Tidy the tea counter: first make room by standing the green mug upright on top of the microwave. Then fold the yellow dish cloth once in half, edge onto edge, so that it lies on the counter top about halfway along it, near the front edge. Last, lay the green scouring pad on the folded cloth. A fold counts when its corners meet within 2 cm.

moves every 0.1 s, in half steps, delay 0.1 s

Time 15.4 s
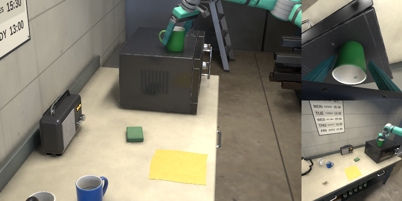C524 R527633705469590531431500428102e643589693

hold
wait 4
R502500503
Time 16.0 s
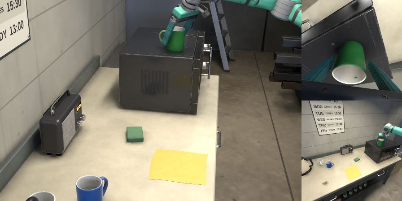C524 R527633705469590531431500428102e643589693

hold
hold
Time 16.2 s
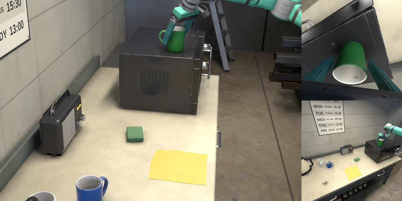C524 R527633705469590531430500428102e643589693

hold
hold
R500478500
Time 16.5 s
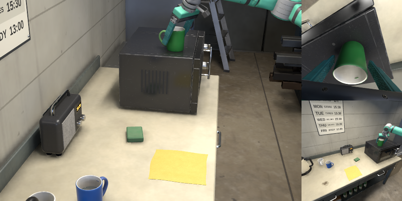C524 R527633705469590531430500428102e643589693

R500452500e498472487
R500424500e495456479
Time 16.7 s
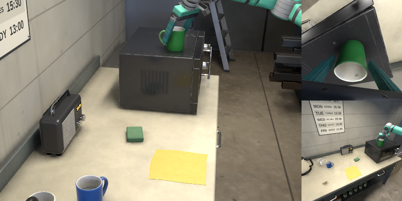C524 R527630705469590531431500428102e643589693

R501410494e492454474
R505420465e493458476
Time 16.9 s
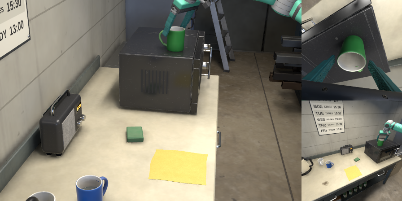C524 R527621705469590531430500428102e643584691

R507446432500498500500e499466481
R510480413509486499500e503490498
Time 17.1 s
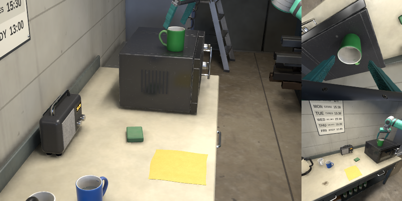C524 R528613700468590530431500428102e642579688

R511506403518474498500e503512508
R510514398520466498500
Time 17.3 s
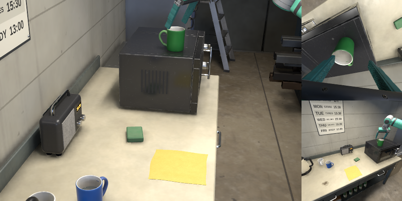C524 R529612690467589532436504423102e642578687

R512516397522462497500
R512520397524460496500e499492496
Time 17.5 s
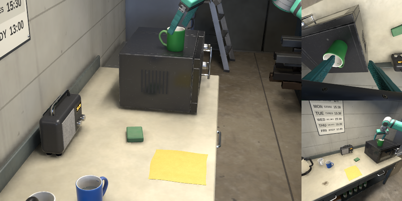C524 R530613679463586535447511416102e643579688

R509522397524460496493e490502492
R510526398523460494500
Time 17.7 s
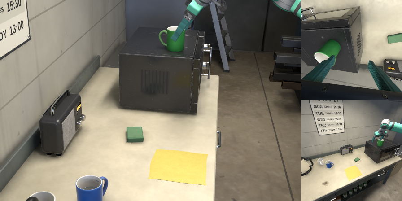C524 R531616665457582538464523410101e642578688

R510532401523460494486
R510536401524460496500
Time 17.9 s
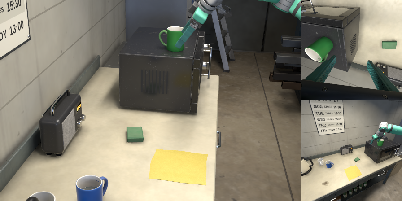C524 R532619656454580538475529408087e641579687

R508542402524460496492
R507548405524460496500
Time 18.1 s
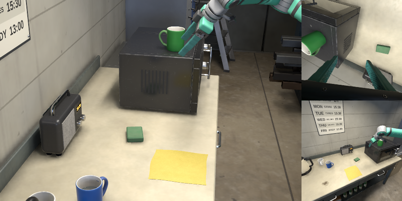C524 R533623646449577538489538408079e639580686

R509554407524460496493
R509558411524460496500
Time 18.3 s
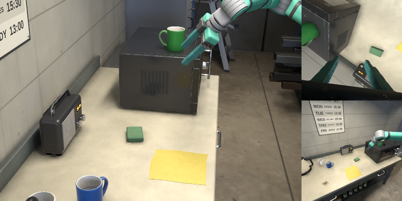C524 R534628635445574538503547412072e636581684

R509562414524460496492
R508566417522460497500
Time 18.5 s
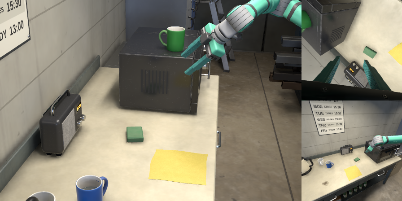C524 R535635626440572536517555418064e632582681

R508570419522460497492e469514476
R507574422524460496500e468512471
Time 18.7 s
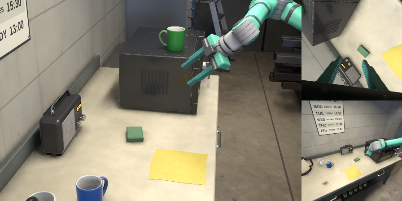C524 R536644614435569532532563430056e627585677

R507574422524460496492e464518469
R507576422524460496500e463522467
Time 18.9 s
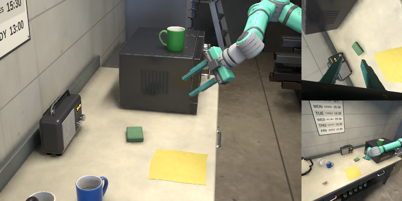C524 R537650608432567529541568439048e625586675

R507576422524460496500e463522464
R508576424524460496500e464524462
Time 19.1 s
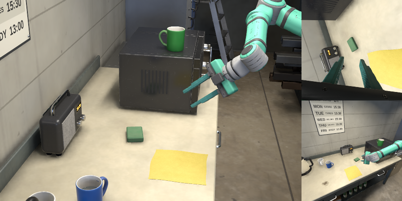C524 R538659599429566525550572452048e621588671

R508574424524460496500e464524459
R509576421524460496500e462526456
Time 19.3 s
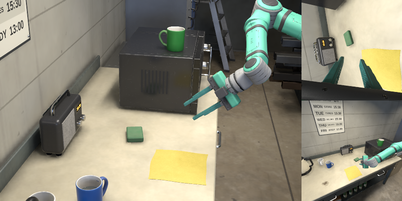C524 R538667591426565520557575467048e616591667

R508576424521464495500e462530451
R509572428512478496500e461540447
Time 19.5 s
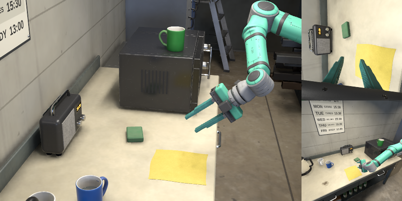C524 R539676582425564515562577483048e612594662

R509564438e463548446
R507548454e471540457
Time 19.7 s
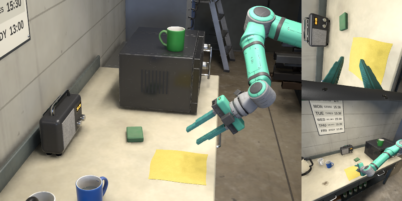C524 R540683575425564512564577490048e608598656

R504532471
R503514486
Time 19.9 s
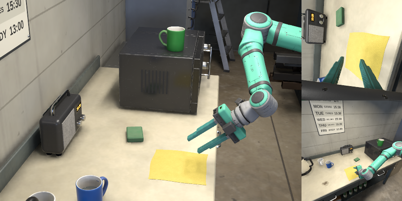C524 R541689570424564512564577490048e603604649

hold
R500498500
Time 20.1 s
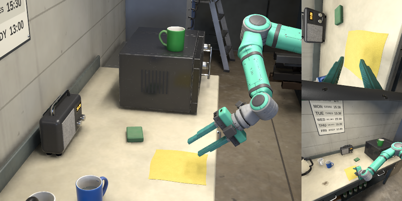C524 R541689569425564512564577490048e603605649

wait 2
R500500500
R499500498
hold
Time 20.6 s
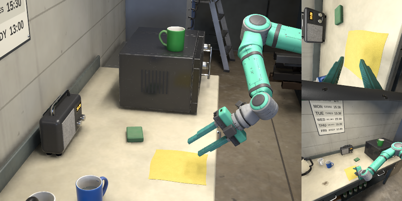C524 R541689569425564512564576490048e603604649

hold
hold
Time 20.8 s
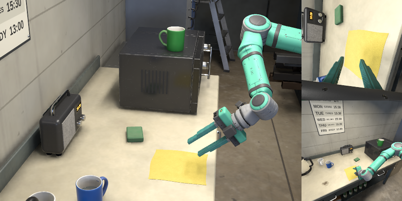C524 R541689569425564512564576490048e603605649

R500520500
R500540500
R501550502
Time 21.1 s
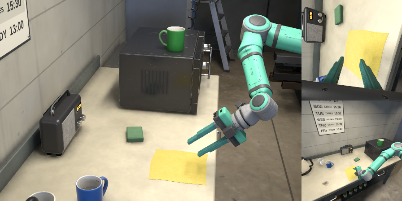C524 R541691569425564512564576490048e603606649

R501550502e494530495
R501542502
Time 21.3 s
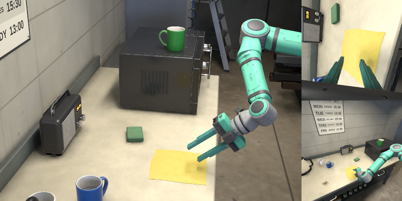C524 R541696569425564512564576490048e602610648

R500528500500498500500
R501514502
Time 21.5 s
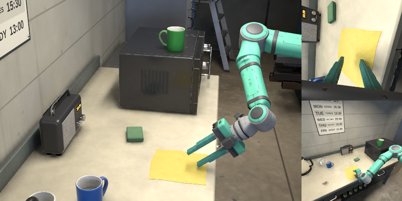C524 R541701569425564512564576490048e602613647

hold
hold
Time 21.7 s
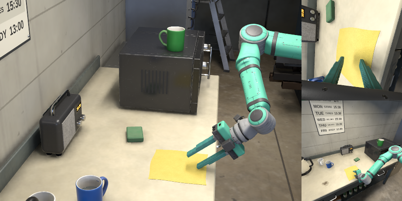C524 R541703569424564512563577490048e602614648

R515502497
R531502496
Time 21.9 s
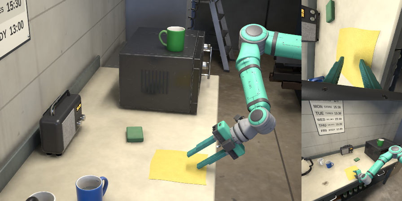C524 R542703569424564512563577490048e602614648

R543502492
R546502493e496502491
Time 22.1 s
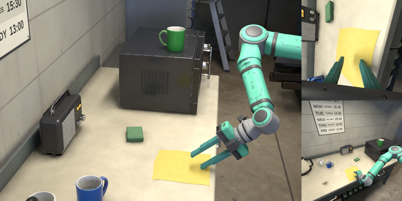C524 R545703569424564512563577490048e602614648

R540502494e496500491
R529502497e498502494
